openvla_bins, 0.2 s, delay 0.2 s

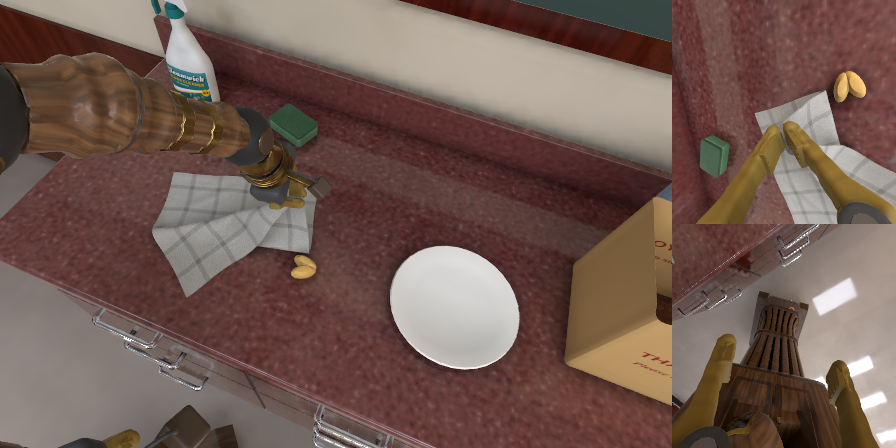R -172 243 346, -5 54 84, 39 79 -47, 100. L -68 -46 703, 22 29 93, -19 95 -25, 1. Camera 1574, 6 -53 -85

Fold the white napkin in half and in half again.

128 128 128 128 128 128 255 128 128 130 128 128 128 1
